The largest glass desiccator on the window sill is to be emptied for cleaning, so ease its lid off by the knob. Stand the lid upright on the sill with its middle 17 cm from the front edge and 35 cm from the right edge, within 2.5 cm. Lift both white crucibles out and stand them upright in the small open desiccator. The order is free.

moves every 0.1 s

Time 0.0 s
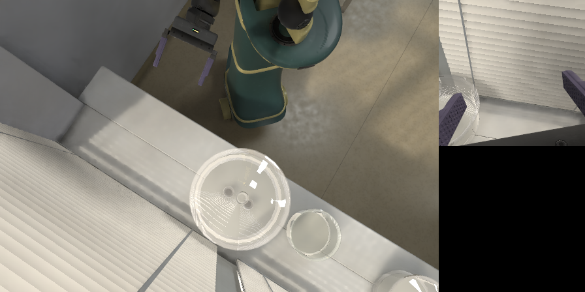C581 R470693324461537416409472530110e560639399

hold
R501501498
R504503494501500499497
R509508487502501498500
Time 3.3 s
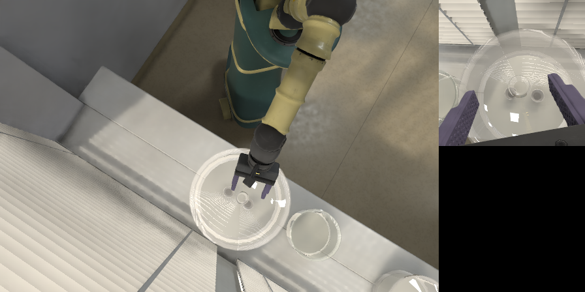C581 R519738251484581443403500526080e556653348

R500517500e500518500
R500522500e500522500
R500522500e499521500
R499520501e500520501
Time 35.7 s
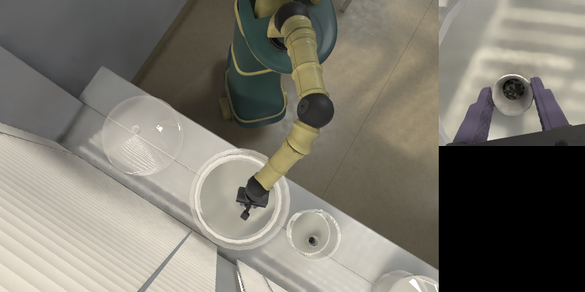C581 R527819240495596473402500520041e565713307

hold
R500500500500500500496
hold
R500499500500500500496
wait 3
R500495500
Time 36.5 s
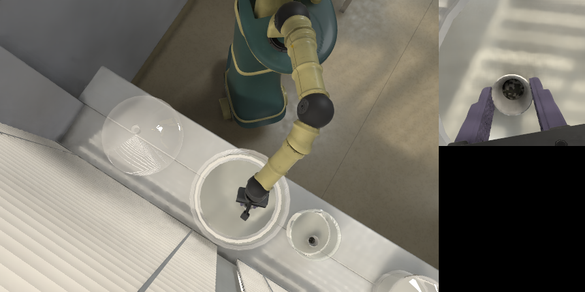C581 R527819240495596473402500520040e565713307

R500488500
R500477501
R500467501
R502457500
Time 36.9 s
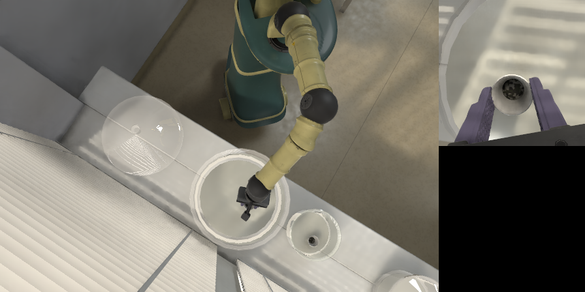C581 R527809240495596473402500520040e566708309

R506452498500499500500
R512451495500498500500
R520454493501497500500
R529461489501495500500
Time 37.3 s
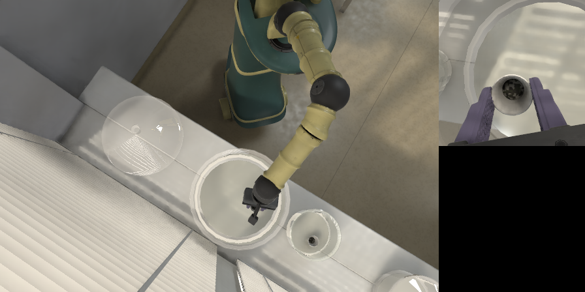C581 R532789238496596473402500517040e571698315

R537470486500493500500
R542479484500493500500
R546487484500492500500
R548494483500492500500
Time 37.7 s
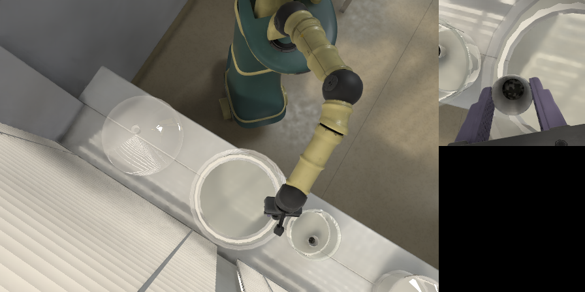C581 R550779232498596473400500506040e579697317

R549497482500492500500
R549499482500492500500
R548501482499492499500
R547506483499492499500
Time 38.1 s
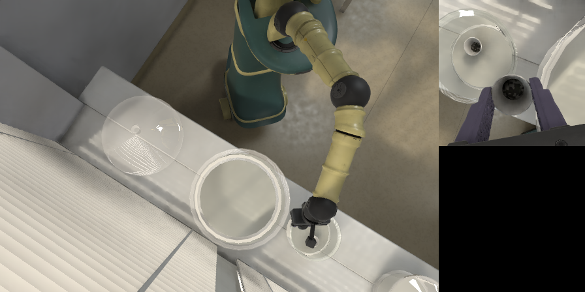C581 R571778224502596473400500494040e586704315

R544512484500492500500
R536523487500493500500
R526532490500495500500
R515535494
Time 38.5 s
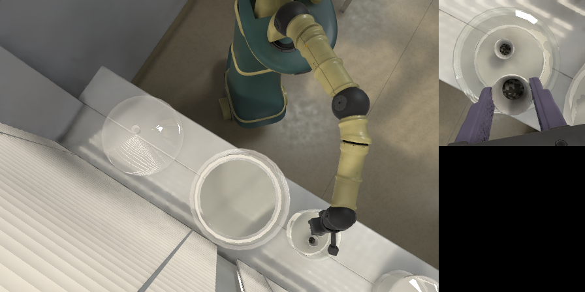C581 R586786219504596473401500485040e589715311

R506533498499499499500
R502525500
R500515501
R500506500
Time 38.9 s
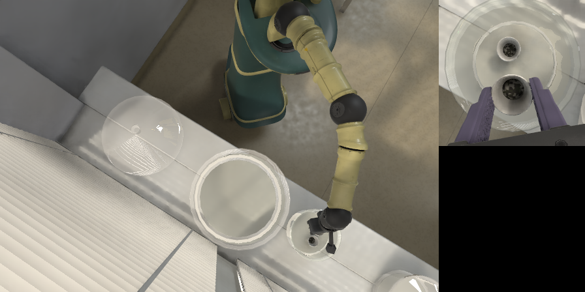C581 R589799218505596473401501483040e590721310

hold
hold
hold
hold
R499505500
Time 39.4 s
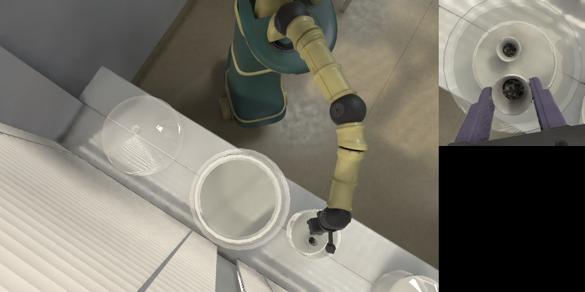C581 R589800218505596473401501483040e590721310

R499512500
R500522500
R501530501
R501533501
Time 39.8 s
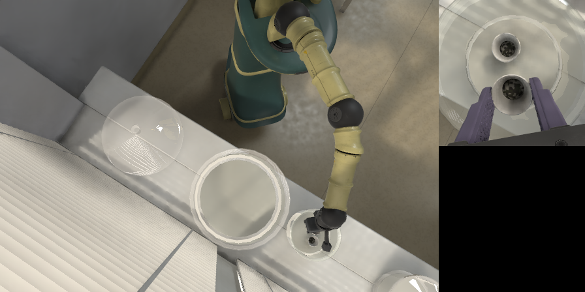C581 R589811218505596473401501483040e590726308

R500533500
R500530500
R500526500e502520497
R500518500
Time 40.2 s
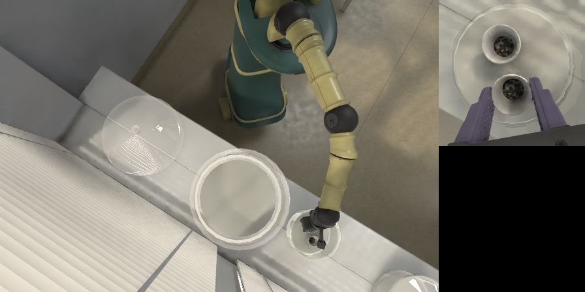C581 R589823218505596473401501484040e591735306

R500512501
R500508500
R500507500
R500503500
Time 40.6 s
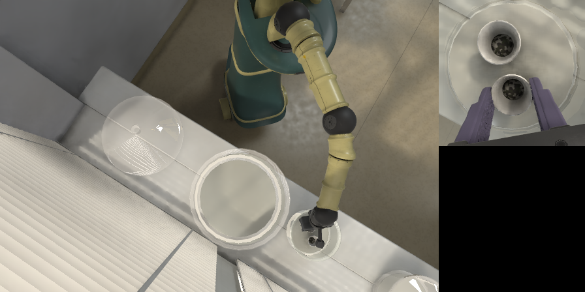C581 R589826218505596473401500483040e590738306

hold
hold
R500500500500500500505
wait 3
R500500500500500500514
hold
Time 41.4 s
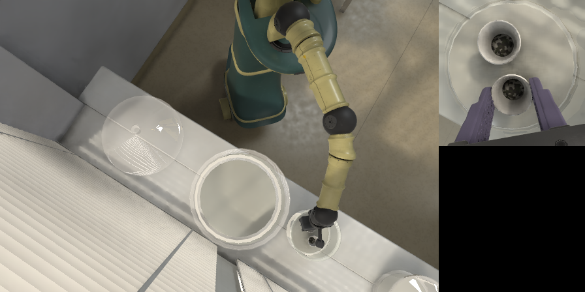C581 R589826218505596472401500483040e591738306

hold
hold
R500498500
R500494500
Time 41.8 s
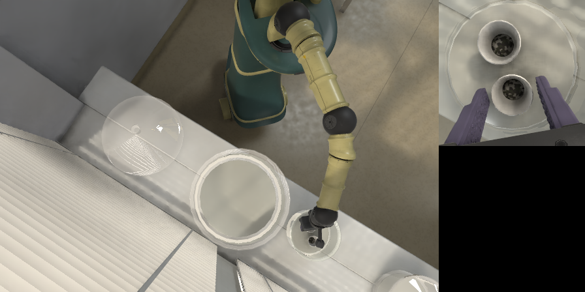C581 R589826218505596473401501483054e591738306

R500486501
R500474501
R500463501500500500504
R499454501
